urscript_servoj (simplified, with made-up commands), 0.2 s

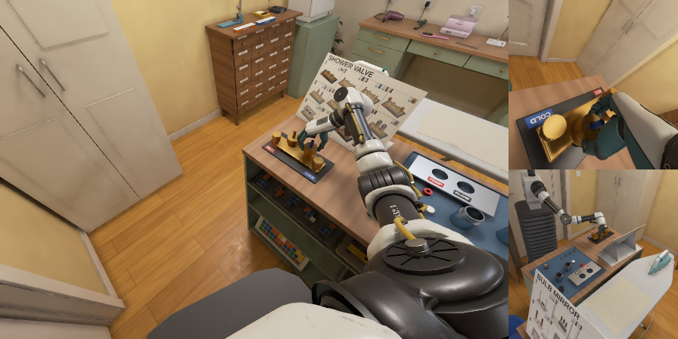R joints 35 43 63 70 -88 -66, 500 -486 69, 0 1 -100, 64 77 1, 44, tips 15 16 124, 24 75 125, 6 75 125, -10 40 64, -21 39 57. Torso joints 405. Base. Head -25 50. Camera 67 -38 642, 57 -27 -77, -42 -91 0
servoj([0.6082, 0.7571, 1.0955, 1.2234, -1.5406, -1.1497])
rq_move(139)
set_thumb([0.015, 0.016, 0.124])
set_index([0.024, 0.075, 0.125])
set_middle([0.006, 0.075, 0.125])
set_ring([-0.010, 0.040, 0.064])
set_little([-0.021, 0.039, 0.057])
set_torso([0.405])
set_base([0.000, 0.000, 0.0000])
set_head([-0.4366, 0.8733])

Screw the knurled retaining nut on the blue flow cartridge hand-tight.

servoj([0.4077, 0.8188, 1.3436, 1.1859, -1.3135, -0.7254])
rq_move(180)
set_thumb([0.018, 0.047, 0.116])
set_index([0.022, 0.058, 0.122])
set_middle([0.006, 0.059, 0.120])
set_ring([-0.010, 0.040, 0.061])
set_little([-0.020, 0.039, 0.056])
set_base([0.000, 0.000, 0.0002])
set_head([-0.4354, 0.8731])
